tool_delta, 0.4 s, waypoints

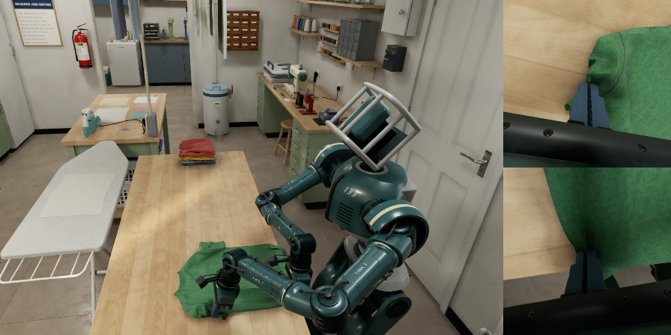R 157 893 816, -9 99 -7, -19 5 98, 3. L -93 889 746, -30 95 -6, -19 0 98, 2. Base. Camera 1790, 1 46 89, 100 -2 0

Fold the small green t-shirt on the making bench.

R498495497500499500502 L496479492500500500498 B500500500
